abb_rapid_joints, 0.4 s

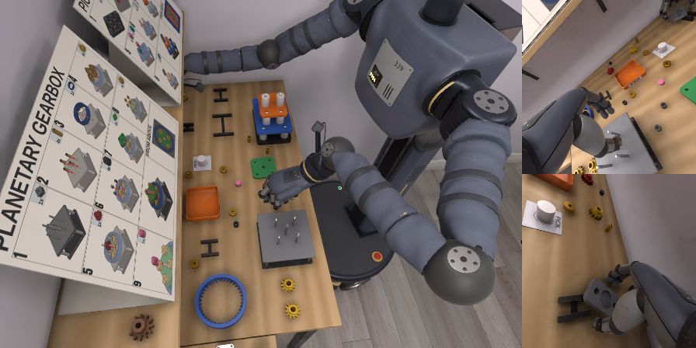R joints 43 25 -13 49 53 -67 -56, 665 -338 819, 1 -8 -100, 73 68 -4, 64, tips 15 7 124, 24 86 125, 6 86 126, -10 40 66, -22 39 60. L joints 89 51 -107 136 39 -71 84, 429 130 966, 0 0 -100, -97 23 0, 40, tips 15 -19 124, 23 -74 125, 7 -73 125, -10 -40 66, -21 -39 60. Torso joints 739. Base. Camera 637 519 1710, -20 -53 -83, -95 32 3
T_ROB_R: MoveAbsJ [42.9,24.8,-13.0,49.3,52.6,-67.0,-56.1], vmax, fine, tool0;
T_ROB_R: g_MoveTo 64.5;
T_ROB_R: Set_thumb [15.0,6.9,124.4];
T_ROB_R: Set_index [24.2,86.4,125.4];
T_ROB_R: Set_middle [6.3,86.4,125.5];
T_ROB_R: Set_ring [-9.7,40.3,65.8];
T_ROB_R: Set_little [-21.5,39.4,59.9];
T_ROB_L: MoveAbsJ [88.6,51.0,-106.5,135.9,38.8,-70.6,83.5], vmax, fine, tool0;
T_ROB_L: g_MoveTo 39.5;
T_ROB_L: Set_thumb [14.5,-19.2,124.3];
T_ROB_L: Set_index [23.4,-74.1,125.3];
T_ROB_L: Set_middle [6.7,-73.4,125.2];
T_ROB_L: Set_ring [-10.1,-40.1,66.2];
T_ROB_L: Set_little [-21.1,-39.0,59.8];
Set_torso [738.9];
Set_base [0.0,0.0,0.0];

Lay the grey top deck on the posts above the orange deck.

T_ROB_R: g_MoveTo 50.2;
T_ROB_R: Set_thumb [15.1,14.2,124.4];
T_ROB_R: Set_index [24.2,77.7,125.4];
T_ROB_R: Set_middle [6.2,77.8,125.6];
T_ROB_R: Set_ring [-9.7,40.3,65.4];
T_ROB_R: Set_little [-21.2,39.0,59.5];
T_ROB_L: g_MoveTo 39.7;
T_ROB_L: Set_thumb [14.6,-19.2,124.3];
T_ROB_L: Set_ring [-10.1,-40.1,65.9];
T_ROB_L: Set_little [-20.8,-39.1,59.9];
